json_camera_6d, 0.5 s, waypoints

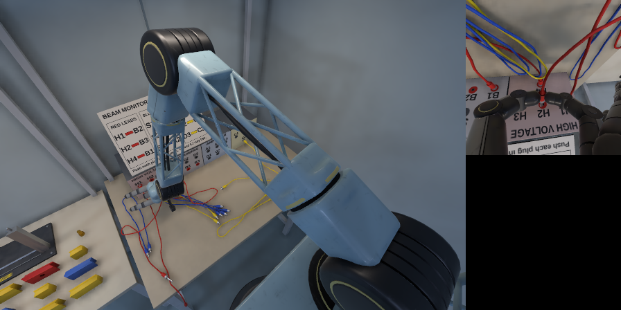R -353 166 993, -46 19 87, -80 34 -50, 6, tips 0 -17 158, 30 127 155, 0 12 161, -30 126 156. Camera 952, 0 -67 -75
{"arm": {"position": [-0.353, 0.166, 0.993], "rotation": [0.391, 0.920, 0.011, -0.797, 0.344, -0.497], "gripper": 0.006, "thumb": [0.000, -0.017, 0.158], "index": [0.030, 0.127, 0.155], "middle": [0.000, 0.012, 0.161], "ring": [-0.030, 0.126, 0.156]}}

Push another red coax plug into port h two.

{"arm": {"position": [-0.354, 0.167, 0.993], "rotation": [0.419, 0.907, -0.043, -0.797, 0.345, -0.496], "gripper": 0.000, "thumb": [0.000, -0.001, 0.148], "index": [0.030, 0.127, 0.154], "middle": [0.000, -0.014, 0.143], "ring": [-0.030, 0.126, 0.156]}}
